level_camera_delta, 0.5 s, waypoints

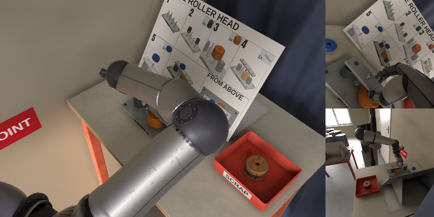R -30 669 616, 0 100 1, 76 -1 65, 26, tips 13 20 104, 20 59 105, 6 58 105, -8 36 46. Base. Camera 747, 0 75 67, 100 0 0

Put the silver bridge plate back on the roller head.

R501510500500500500485t502523493i499488497m499489496r500500500 B500500500
